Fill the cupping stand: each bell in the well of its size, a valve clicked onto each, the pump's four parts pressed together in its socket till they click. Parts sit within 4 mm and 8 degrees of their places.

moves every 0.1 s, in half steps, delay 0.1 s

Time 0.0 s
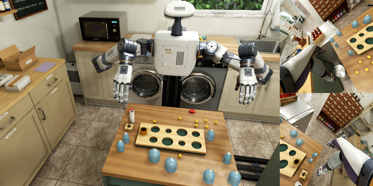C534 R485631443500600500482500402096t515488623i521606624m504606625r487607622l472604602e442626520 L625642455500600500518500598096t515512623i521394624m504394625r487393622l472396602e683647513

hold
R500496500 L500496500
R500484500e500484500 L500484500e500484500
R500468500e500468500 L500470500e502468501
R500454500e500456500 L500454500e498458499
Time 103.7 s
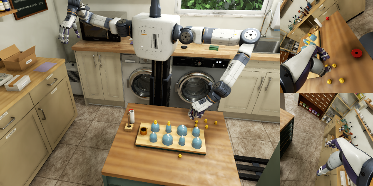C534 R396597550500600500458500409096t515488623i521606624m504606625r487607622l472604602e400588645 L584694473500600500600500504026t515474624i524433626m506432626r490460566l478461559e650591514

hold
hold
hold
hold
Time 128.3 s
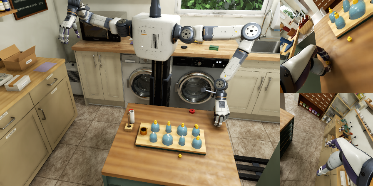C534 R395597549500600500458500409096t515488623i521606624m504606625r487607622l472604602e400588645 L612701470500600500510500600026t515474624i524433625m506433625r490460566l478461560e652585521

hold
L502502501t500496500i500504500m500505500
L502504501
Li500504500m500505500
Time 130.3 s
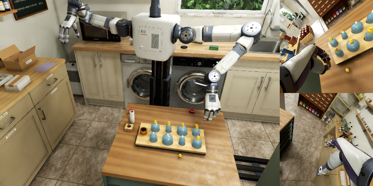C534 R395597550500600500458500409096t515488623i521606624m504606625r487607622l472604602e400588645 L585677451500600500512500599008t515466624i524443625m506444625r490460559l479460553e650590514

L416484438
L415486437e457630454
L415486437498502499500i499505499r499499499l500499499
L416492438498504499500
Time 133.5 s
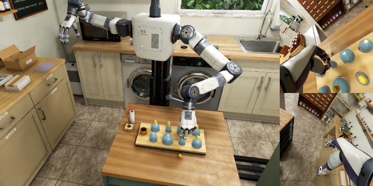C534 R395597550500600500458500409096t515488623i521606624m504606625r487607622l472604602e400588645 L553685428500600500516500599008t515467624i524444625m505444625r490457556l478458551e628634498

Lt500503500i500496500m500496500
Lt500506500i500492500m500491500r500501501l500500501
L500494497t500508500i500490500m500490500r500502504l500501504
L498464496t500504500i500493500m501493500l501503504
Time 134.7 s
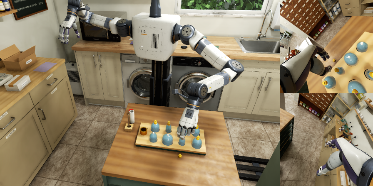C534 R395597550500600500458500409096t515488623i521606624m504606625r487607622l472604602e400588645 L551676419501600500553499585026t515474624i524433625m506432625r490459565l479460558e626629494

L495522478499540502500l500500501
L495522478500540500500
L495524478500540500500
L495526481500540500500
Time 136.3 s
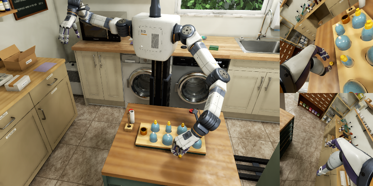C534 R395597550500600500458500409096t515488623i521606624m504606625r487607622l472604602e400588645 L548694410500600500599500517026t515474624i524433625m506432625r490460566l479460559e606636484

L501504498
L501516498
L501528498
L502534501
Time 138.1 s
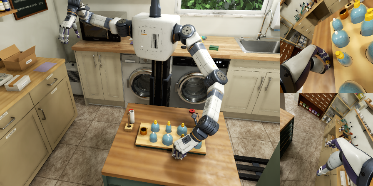C534 R395597550500600500458500409096t515488623i521606624m504606625r487607622l472604602e400588645 L548702411500600500599500517010t515467625i524441626m506442626r490460566l479460559e604638485

L500468503t500496499i499501500m500502499
L495438509500498500500t501488496i499503498m500504497r500499498l500500498
L481418526500490500500t501485495i499503498m500505497r500500497e550470508
L468416549502482501500t501488496i499505498r500500497l501500497
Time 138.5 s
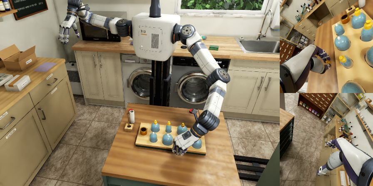C534 R395597549500600500458500409096t515488623i521606624m504606625r487607622l472604602e400588645 L547691413500600500598500520008t516465624i524441625m506443625r490460564l478460558e610635486

L457426568502478501500t501488497i498507498m499506498r500500497
L450444576502478501500t501487496i498508497m499507497r500500497l501499498
L454472568502482501500t501485495i498509497m499508497r500500497l501499498
L463498555502486501500t501484495r500500497l500500498
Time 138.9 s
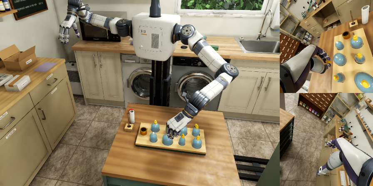C534 R395597550500600500458500409096t515488623i521606624m504606625r487607622l472604602e400588645 L538679427500600500594500534007t516465624i524441625m506444625r490460561l479460555e620631490

L479506529t501484494l500500498
L492504509r500499497l500500498
L500500500
Lt500485495l500499498
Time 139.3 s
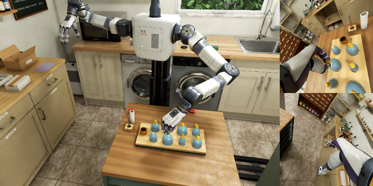C534 R395597550500600500458500409096t515488623i521606624m504606625r487607622l472604602e400588645 L535680431500600500593500537007t516464624i524441625m505444625r490459557l479460552e621632491

L500500500
L500504500i498510497r499499499
L500510500
L500514500
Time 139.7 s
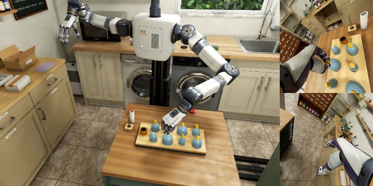C534 R395597550500600500458500409096t515488623i521606624m504606625r487607622l472604602e400588645 L535680431500600500593500537007t515464624i523441626m505444625r490458556l478459551e620632491

L500514500r500498499
L500512500
L500512500
L500512500
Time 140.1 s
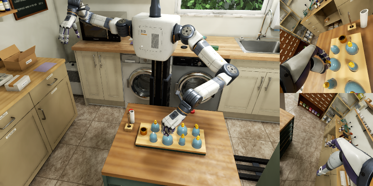C534 R395597550500600500458500409096t515488623i521606624m504606625r487607622l472604602e400588645 L535683431500600501593500537007t515465624i523442626m505444625r490457556l478459551e620633491

L500512500
L500512500
L500512500
L500514500
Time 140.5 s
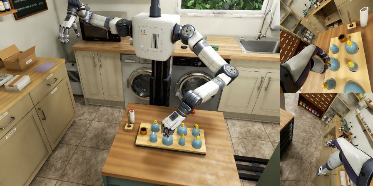C534 R395597550500600500458500409096t515488623i521606624m504606625r487607622l472604602e400588645 L535685431499600500593500537007t515465624i523442626m505444625r490457556l478459551e620634492

L500500500
hold
hold
hold
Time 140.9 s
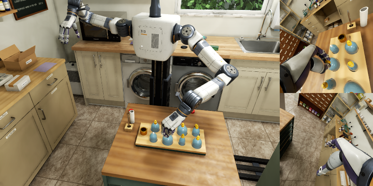C534 R395598550500600500458500409096t515488623i521606624m504606625r487607622l472604602e400588645 L535685431500600500593500537007t515465624i523442626m505444625r490457556l478459551e620634492

hold
hold
L498500499t500489497i499506498m500505498
L498498499t500497499i500502499m500501499
Lt500501500i500499500m500499500
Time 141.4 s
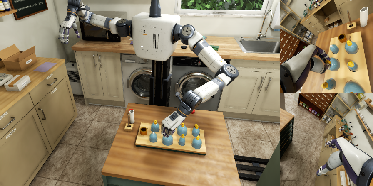C534 R395597550500600500458500409096t515488623i521606624m504606625r487607622l472604602e400588645 L535685431500600501593500537008t515465624i524442626m505444625r490457556l478459551e620634491

Lt500503500i500496500m500496500
Lt500505500i500494500m500493500
L500494500t500509500i500491500m500489500r500501502l501502503
L502468501t500506500i500494500m501492500r500502506l500502505
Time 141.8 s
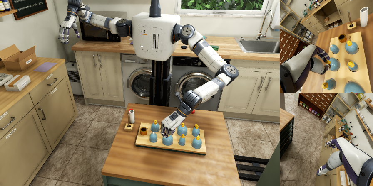C534 R395597550500600500458500409096t515488623i521606624m504606625r487607622l472604602e400588645 L535684431500600501593500537020t515471624i524435626m505436625r490457556l478459552e620634491

L506438502t500503500m501496500r500502504l500501504
L520422514500502500500r500502506l500500502
L540430530500504500500r500501505l501500502
L561462545500508500500
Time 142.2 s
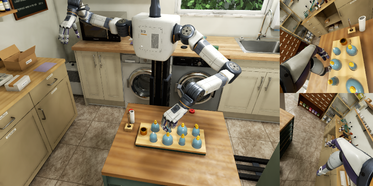C534 R395598549500600500458500409096t515488623i521606624m504606625r487607622l472604602e400588645 L539670434500600500593500536027t515474624i524432626m506432625r490460564l478461556e626627492

L576500555500510500500r500500502l500500502
L582522558500510500500r500500501l500500502
L582528558501510498500
L581530559503510500500
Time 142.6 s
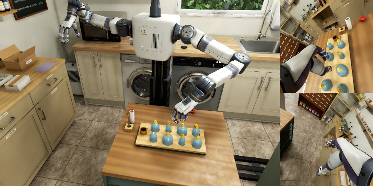C534 R396597550500600500458500409096t515488623i521606624m504606625r487607622l472604602e400588645 L556673446500600500596500529027t515474624i524432626m506432625r490460566l478461559e641616504

L578530559502510501500l500500501
L579532558500510500500
L578536557500510500500
L572550551500510500500
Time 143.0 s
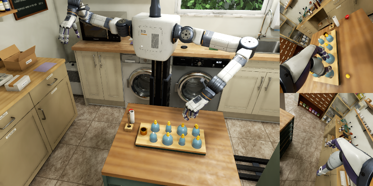C534 R395597550500600500458500409096t515488623i521606624m504606625r487607622l472604602e400588645 L572679458500600500597500522027t515474624i524432626m506432625r490460566l478461559e649598512

L561562543500510500500
L538568526503508500500
L519562511
L506540505500502500500
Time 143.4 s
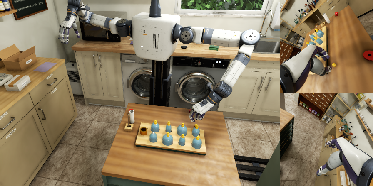C534 R395597550500600500458500409096t515488623i521606624m504606625r487607622l472604602e400588645 L581692464500600501598500517027t515474624i524432626m506432625r490460566l478461559e650596513

L502514501
hold
hold
hold
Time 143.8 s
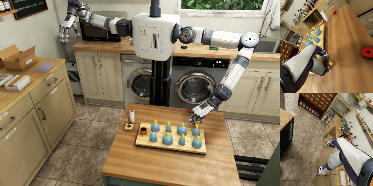C534 R395597550500600500458500409096t515488623i521606624m504606625r487607622l472604602e400588645 L581694464500600500599500517027t515474624i524432626m506432625r490460566l478461559e650597513

hold
hold
L498498499
hold
hold
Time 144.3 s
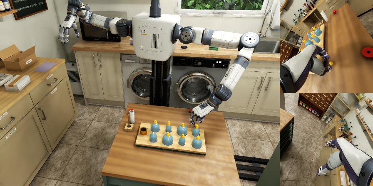C534 R395597550500600500458500409096t515488623i521606624m504606625r487607622l472604602e400588645 L581694464500600500599500517027t515474624i524432626m506432625r490460566l478461559e650597513

hold
L503516500
L503532500
L502538501
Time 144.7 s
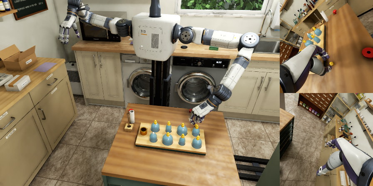C534 R395597550500600500458500409096t515488623i521606624m504606625r487607622l472604602e400588645 L581696464500600500599500517027t515474624i524432626m506432625r490460566l478461559e649600513

L500530500501500498500
L500518500
hold
hold
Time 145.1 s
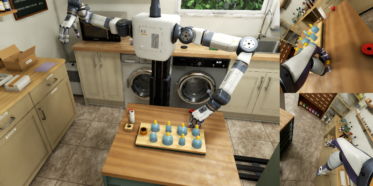C534 R395597550500600500458500409096t515488623i521606624m504606625r487607622l472604602e400588645 L581701464500600500599500517027t515474624i524432626m506432625r490460566l478461559e649603513

hold
L499502502t500494500i500505500m500505500
hold
Lt500495500i500506500m500505500
L500502500t500495500i500506500m500505500
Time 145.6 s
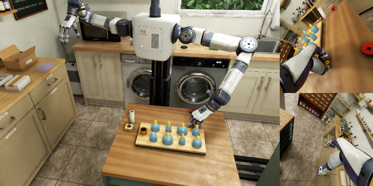C534 R395597550500600500458500409096t515488623i521606624m504606625r487607622l472604602e400588645 L581702464500600500599499517018t515469625i524437626m506437625r490460566l478461559e649603513

Lt500495500i500506500m500505500
Lt500495500i500506500m500505500
Lt500499500i500503500m500501500
L500494500t501493497i499504498m500502498
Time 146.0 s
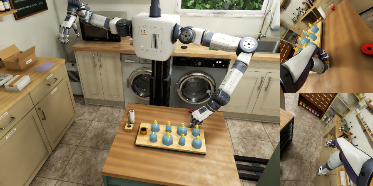C534 R395597550500600500458500409096t515488623i521606624m504606625r487607622l472604602e400588645 L581702464500600500599500517010t515466625i524442626m506441626r490460566l478461559e649604512

L500470500t502486495i498506497m500505497r500500497l501500497
L498440499t502481493i498508496m499507496
L497414497t502483494r500500497
L487402494r500500497l501499498
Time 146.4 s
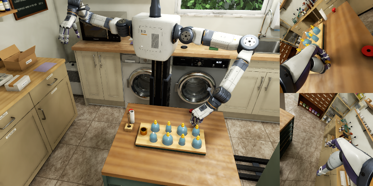C534 R396597549500600500458500409096t515488623i521606624m504606625r487607622l472604602e400588645 L581693464501600500599499517007t515464624i524442625m506441624r490460563l479461557e650595514

L464412483t501485495l501499498
L438432472502498501500r500500497l500500498
L418462461502496501500r500500497l500500498
L408484455
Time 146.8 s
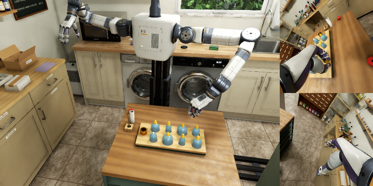C534 R395597550500600500458500409096t515488623i521606624m504606625r487607622l472604602e400588645 L572677460500600500598500518007t515464624i524442625m505442624r490460560l479460554e649599512

L403496454500496500500r500499498l500499498e456622456
L400496454e441602446
L400496454497498500500e429590444
L402498455497496500500m501506498r499499499l500499499e421580445
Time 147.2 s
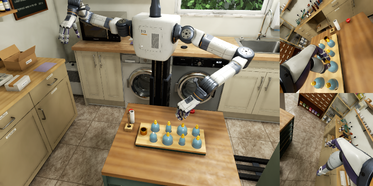C534 R396597550500600500458500409096t515488623i521606624m504606625r487607622l472604602e400587645 L552675451500600501598500520007t515464624i524442625m505442624r490459558l479459552e637621502

L401498457e415566445
L402498455500498500500e411550444
L405500455500498500500m499507497r500499499l500500499
L408506458500496500500
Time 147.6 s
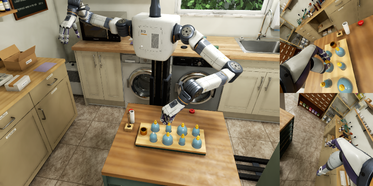C534 R395597550500600500458500409096t515488623i521606624m504606625r487607622l472604602e400588645 L531675441500600501598500522007t515464624i524442625m507441625r490458557l478458551e619633490

L423520467
L447528477
L475522490
hold
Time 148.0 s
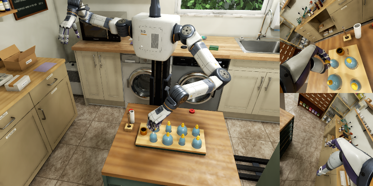C534 R395598550500600500458500409096t515488623i521606624m504606625r487607622l472604602e400588645 L517679435500600501597499523007t515464624i524442625m505441625r490458556l478458551e606638486

L502502501
hold
hold
hold
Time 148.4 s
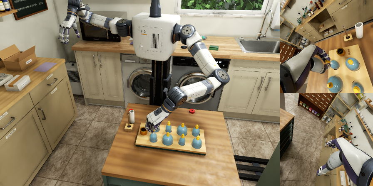C534 R396597550500600500458500409096t515488623i521606624m504606625r487607622l472604602e400588645 L517680435500600501597500523007t515464624i524442625m505441625r490458556l478458551e606638486

L500502500
L500508500
L502512501
L500512503
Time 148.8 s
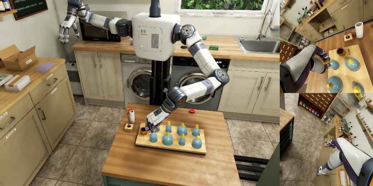C534 R395597550500600500458500409096t515488623i521606624m504606625r487607622l472604602e400588645 L517681435500600501597500523007t515464624i524442625m505441625r490458556l478458551e606638486

L500510500
L500512500
L500512500
L500512500
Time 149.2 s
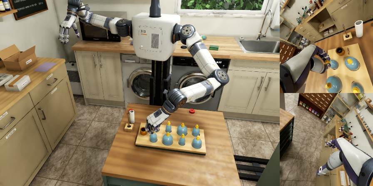C534 R395597550500600500458500409096t515488623i521606624m504606625r487607622l472604602e400588645 L517683435500600501597500523007t515464624i524442625m505441625r490458556l478458551e606639487

L500512500t500485495r500499499
L500512500
L500512500
L500512500
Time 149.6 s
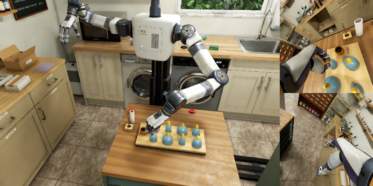C534 R395597550500600500458500409096t515488623i521606624m504606625r487607622l472604602e400588645 L517685435500600501597500523007t514464624i524443625m505442624r490457556l478458551e606640487

hold
L501500498
hold
hold
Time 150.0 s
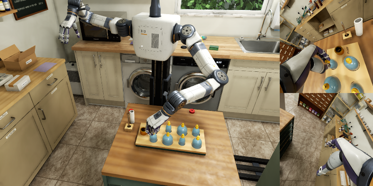C534 R395597550500600500458500409096t515488623i521606624m504606625r487607622l472604602e400588645 L517685435500600500597500523007t514464624i524443625m505442624r490457556l478458551e606640487

hold
L500502500
hold
Lt501491497i499505499m500504499
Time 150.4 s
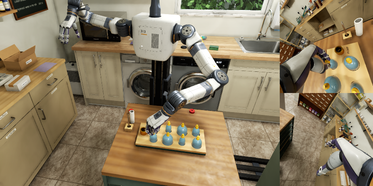C534 R395597550500600500458500409096t515488623i521606624m504606625r487607622l472604602e400588645 L517685435500600501597500523007t514464624i524443625m505442624r490457556l478458551e606640487

L500500500t500498500i500501500m500501500
Lt500502500i500498500m500498500
Lt500503500i500496500m500496500
Lt500508500i500492500m500492500r500501501l500501501
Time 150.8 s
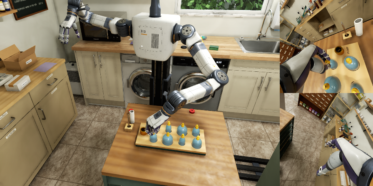C534 R395597550500600500458500409096t515488623i521606624m504606625r487607622l472604602e400588645 L517685435500600501597500523011t514466624i524440625m505439625r490457556l478458551e606640487

Lt501515500i500485500m500485500r500501502
L499486502t501512500i500489500m501490500r500501505l500501504
L494452508t501506500r500501504
L482428522499494502500m501499501r500501507l501501506
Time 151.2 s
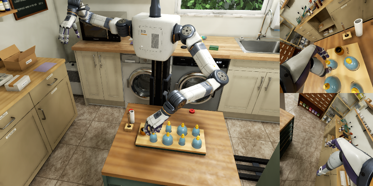C534 R395597550500600500458500409096t515488623i521606624m504606625r487607622l472604602e400588645 L516681436500600501597500523037t515479624i524427625m506427625r490459560l478460554e606639486

L464434550500484500500
L446454575500474500500r500501504l501501504
L436474587500470500500r500500502
L432490592500470500500r500500501
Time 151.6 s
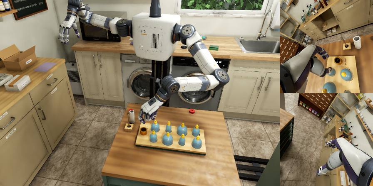C534 R395597550500600500458500409096t515488623i521606624m504606625r487607622l472604602e400588645 L507671450500600500592500539038t515479624i524427625m507426626r490460565l479461559e605639486

L431496593500472500500
L431500593500472500500
L432506592500470500500
L441518581500472500500
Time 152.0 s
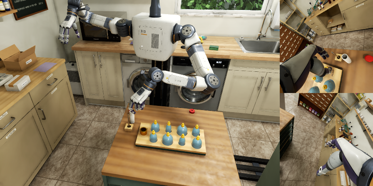C534 R395597550500600500458500409096t515488623i521606624m504606625r487607622l472604602e400588645 L492671469500600500582500557038t515479624i524427625m507426626r490460566l479461559e592647487

L457540558500480500500
L477548531500488500500
L493532512
hold
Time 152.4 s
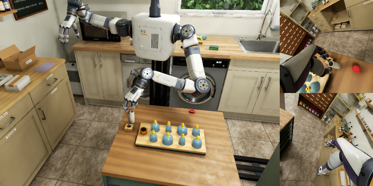C534 R395598550500600500458500409096t515488623i521606624m504606625r487607622l472604602e400588645 L486678477500600499576501565038t515479624i524427625m507426626r490460566l479461559e585654491

hold
hold
L498518499
L500536497501500498500
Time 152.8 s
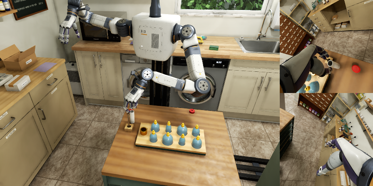C534 R395597550500600500458500409096t515488623i521606624m504606625r487607622l472604602e400588645 L486679477500600499576501565038t515479624i524427625m507426626r490460566l479461559e586654492

L501542498
L503534500
L500520500
hold
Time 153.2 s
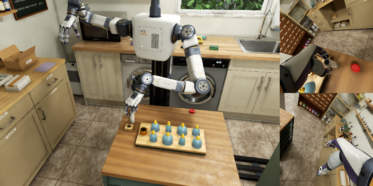C534 R395597550500600500458500409096t515488623i521606624m504606625r487607622l472604602e400588645 L487686477500600500576500565038t515479624i524427625m507426626r490460566l479461559e587656494

hold
hold
L500502500t500488500i500512500m500513500
hold
Lt500488500i500512500m500513499
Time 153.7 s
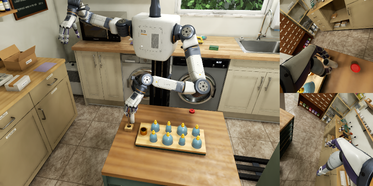C534 R395597550500600500458500409096t515488623i521606624m504606625r487607622l472604602e400588645 L486687477500600500576500565026t515474625i524433626m507433626r490460566l479461559e587656494

Lt500496498i499501499m499501498
Lt501487496i499504498m499503497r500500498l500500498
Lt502479493i498507497m499507496r500500497l501500497
Lt502479493i498510497
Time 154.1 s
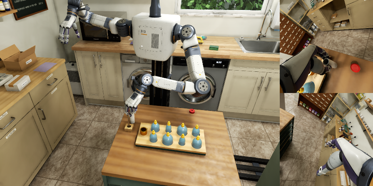C534 R395597550500600500458500409096t515488623i521606624m504606625r487607622l472604602e400588645 L486687477500600500576500565021t515471624i524435625m506436625r490460565l479461558e587656494

L500496500t502479493i498512496m500510496r500500497l501499497
L500470500r500500497
L503440497l500500498
L510420482r500500497l500500498e497466466
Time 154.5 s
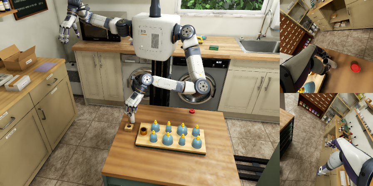C534 R395597550500600500458500409096t515488623i521606624m504606625r487607622l472604602e400588645 L487683477500600500576500565019t515470624i524435625m506436625r490460561l479460555e586655492

L522418464
L537440437r500499497l500499498
L548472420
L554494410
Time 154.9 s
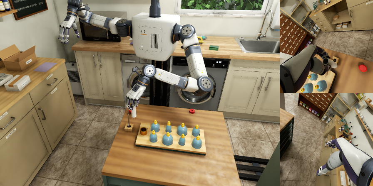C534 R395598550500600500458500409096t515488623i521606624m504606625r487607622l472604602e400588645 L492669467500600500576500565019t515470624i524435625m506436625r490459558l479460552e591647486

L554504413r499499499l500499499
L545514423
L534518443
L520514467500498500500r500499499
